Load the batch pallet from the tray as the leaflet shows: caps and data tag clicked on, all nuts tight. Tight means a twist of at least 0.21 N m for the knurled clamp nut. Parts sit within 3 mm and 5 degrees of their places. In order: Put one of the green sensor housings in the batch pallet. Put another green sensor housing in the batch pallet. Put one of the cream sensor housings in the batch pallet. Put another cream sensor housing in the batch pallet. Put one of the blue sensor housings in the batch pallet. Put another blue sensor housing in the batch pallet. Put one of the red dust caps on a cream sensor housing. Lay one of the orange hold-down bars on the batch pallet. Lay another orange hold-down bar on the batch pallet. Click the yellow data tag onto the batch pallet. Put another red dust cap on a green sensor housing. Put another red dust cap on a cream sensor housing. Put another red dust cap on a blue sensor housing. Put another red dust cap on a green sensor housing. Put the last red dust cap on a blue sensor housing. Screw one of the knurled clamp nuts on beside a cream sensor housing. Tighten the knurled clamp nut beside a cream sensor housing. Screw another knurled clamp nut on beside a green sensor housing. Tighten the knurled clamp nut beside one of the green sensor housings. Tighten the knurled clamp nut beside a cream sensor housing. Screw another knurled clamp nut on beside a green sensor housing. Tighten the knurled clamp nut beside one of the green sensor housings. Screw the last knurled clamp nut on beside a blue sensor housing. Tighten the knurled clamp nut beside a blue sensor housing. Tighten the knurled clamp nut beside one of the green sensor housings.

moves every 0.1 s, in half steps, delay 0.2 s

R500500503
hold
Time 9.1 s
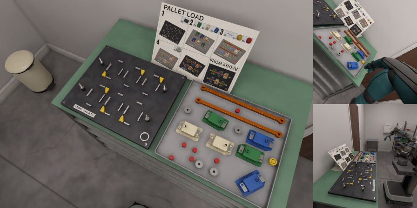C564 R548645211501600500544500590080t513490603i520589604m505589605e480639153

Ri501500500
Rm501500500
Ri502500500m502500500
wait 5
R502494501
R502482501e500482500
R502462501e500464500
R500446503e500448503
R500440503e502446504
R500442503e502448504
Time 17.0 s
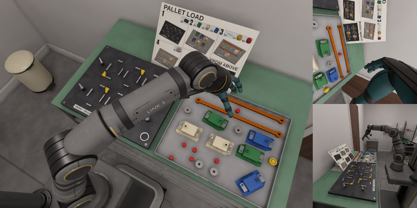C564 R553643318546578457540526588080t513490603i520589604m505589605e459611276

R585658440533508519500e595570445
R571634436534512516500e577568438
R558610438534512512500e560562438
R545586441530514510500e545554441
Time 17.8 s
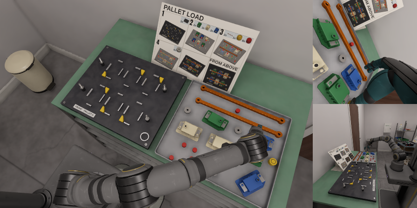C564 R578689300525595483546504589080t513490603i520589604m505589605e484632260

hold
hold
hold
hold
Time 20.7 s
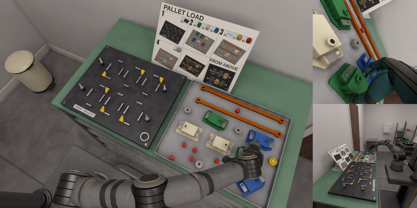C564 R582711297525596486548500588041t513507605i520560606m506561605e489642258

R500464500
R498470501
R498480501
hold
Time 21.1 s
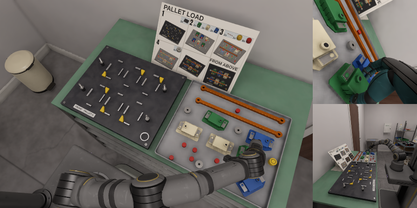C564 R582705297525596486548500588041t513507605i520560606m506561605e488640258

hold
hold
R489482509500498500500
R474466519500492500500
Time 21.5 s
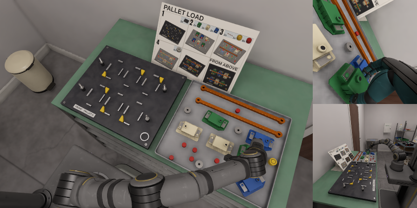C564 R582704297525596486548500588041t513507605i520560606m506561605e488639258

R442454543500482500500
R413456564500472500500
R388462585500466500500t502518498m499492497
R377468589500462500500
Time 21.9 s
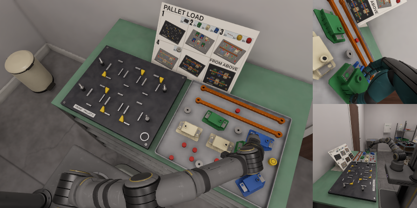C564 R574697303526596488540500592041t513507605i520560606m506561605e484632257

R372476593498462501500
R372480593498462501500
R373484594498462501500
R373486594501462502500
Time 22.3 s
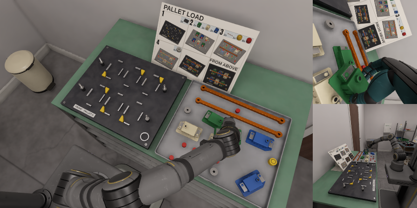C564 R553693319529596494519501598041t514507605i520560606m505561605e475621257

R372486593501462502500
R372486593501464502500
R373486592500464500500
R374486593500464500500
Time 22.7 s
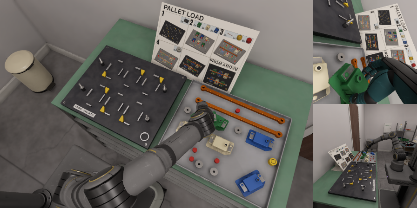C564 R531690335529596500497500600041t514507605i520560606m505561605e469615259

R376488592500464500500
R374488593501462502500
R376490592501462502500
R375492595501464502500
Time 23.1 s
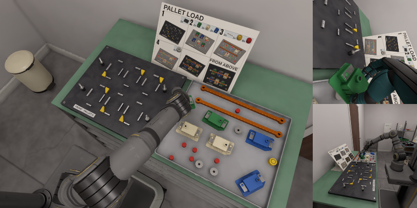C564 R509688351529595507476501597041t514507605i520560606m505561605e465613264

R375494595500464500500
R374496593500464500500
R373498592500464500500
R375500590500464500500
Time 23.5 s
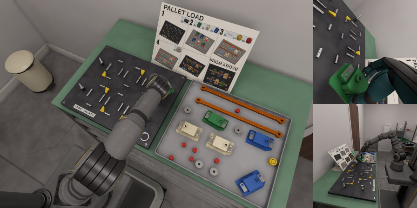C564 R487687368527595513455501589041t514507605i520560606m505561605e465613272

R376500592500464500500
R376502592500462500500
R376508592501462502500
R376514592503462501500
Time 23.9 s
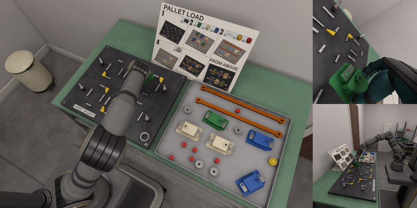C564 R465687384524596518437501577041t514507605i520560606m505561605e464616285

R379526590503462501500
R383536588502464499500t500518498m500493498
R404550572500470500500
R428560555502476499500
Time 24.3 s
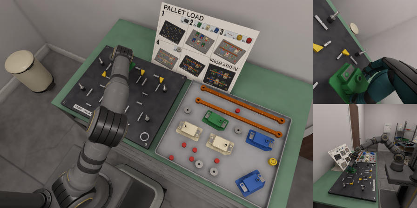C564 R444691400519596523421501561041t514507605i520560606m505561605e462626301

R460556530
R481544514503492501500
R495524503
R500510500
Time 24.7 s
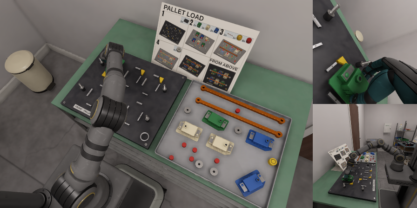C564 R434701408516595525415501552041t513507605i520560606m506561605e459635310

hold
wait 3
R503498498
hold
hold
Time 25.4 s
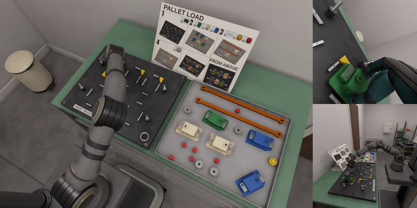C564 R434702408516595525414501551041t513507605i520560606m506561605e460635311

hold
R500502496498500501500
R497508492497498502500
R497514492
R498516497
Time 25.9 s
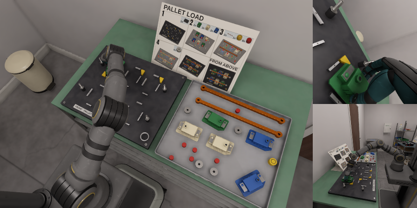C564 R434702407516596525414501551041t513507605i520560606m506561605e460636310

R499516498
R500514500t500514499i499492499m500494499
R502510499t500505500i500497500m500498500
Rt500499500i500501500m500501500
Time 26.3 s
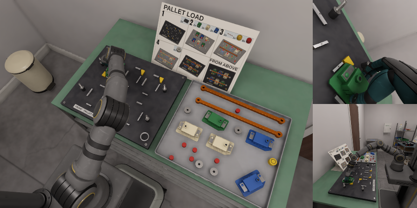C564 R433705407515596524414501551041t513507605i520560606m506561605e460637311

Rt500499500
Rt500498500i500502500m500502500
Rt500498500i500502500m500502500
Rt500495500i500507500m500507500
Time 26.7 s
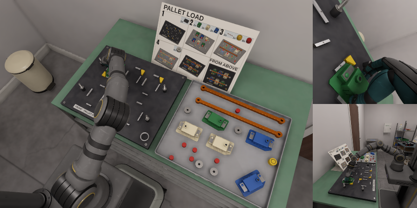C564 R433706407515596524414501551046t513505605i521563606m506563605e461637311

Ri500511500m500510500
Rt500499500
R502496499t500502500i499505499
R503478498t500504500
R510454494498504501500
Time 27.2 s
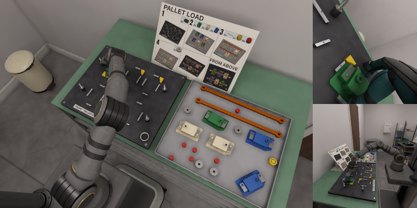C564 R433706407515596524414501551059t513501605i521573606m506573606e461637311

R540434477497518502500
R572430457495532503500
R604438439493544504500
R622454431493550504500t500498500i500503500m500503500
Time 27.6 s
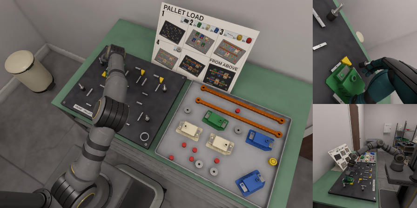C564 R437699405516596522417501555056t513504605i520574605m506573605e461631306

R631468427494552506500
R636480424493552507500e518460423
R635486422494552509500
R634490420494552509500
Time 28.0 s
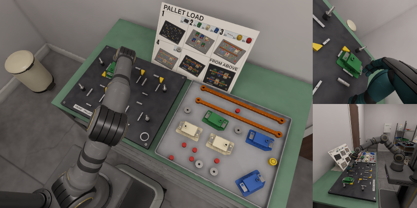C564 R458691393518597514436500577060t513503605i520576605m506576605e464620292

R632492421495552508500
R634494420495552508500
R634498420497552507500
R635498418498552508500
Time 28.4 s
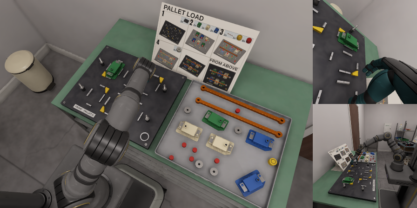C564 R481690379516599506463500593061t513503605i520576605m506576605e465616281

R635500418498550508500
R636500419498550508500
R637502421498550508500
R635506422501552509500
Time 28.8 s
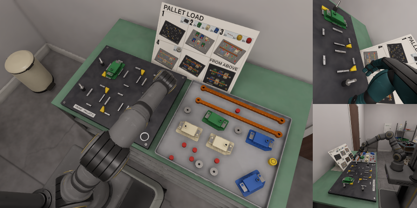C564 R504689364512599501493500600061t513503605i520576605m506576605e467615275

R635508422503554508500
R634514423503554508500
R632520424502554506500
R627532425503552508500
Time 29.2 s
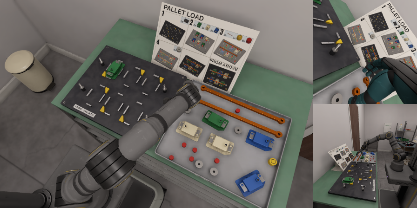C564 R528691350506600498524500597061t513503605i520576605m506576605e471618272

R609542434503544505500
R586550448502536503500
R554548469501524502500
R526540486
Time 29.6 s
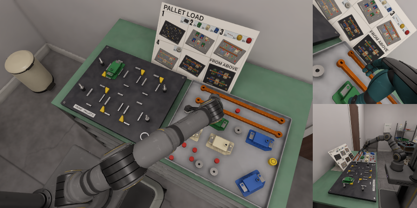C564 R548696337501600499551501586061t513503605i520576605m506576605e477624272

R508524495
hold
R500502500
hold
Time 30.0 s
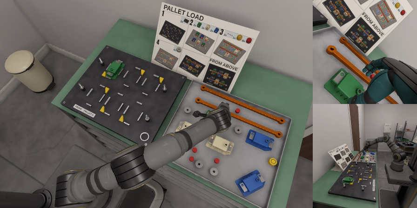C564 R554703334500600499558501581061t513503605i520576605m506576605e480627273

hold
hold
hold
R498500501
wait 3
R498518501
R498536501
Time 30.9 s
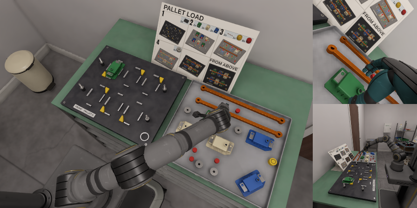C564 R553703335500600499558501581061t513503605i520576605m506576605e480627273

R497548499
R500542500t500502500i500496500m499497500
R500530500t500508500i500491500m499492500
R500520500t500511500i500487500m500488500
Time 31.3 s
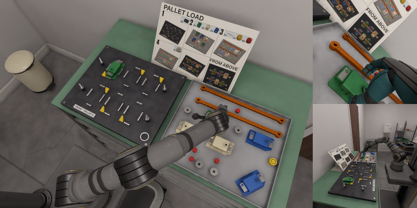C564 R553709334500600499558501581060t513503605i520576605m506576605e481630273

Rt500511500i500488500m500488500
R500506500t500510500i500488500m500488500
Rt500502500i500499500m500499499
Rt500510498i500498499m500498498
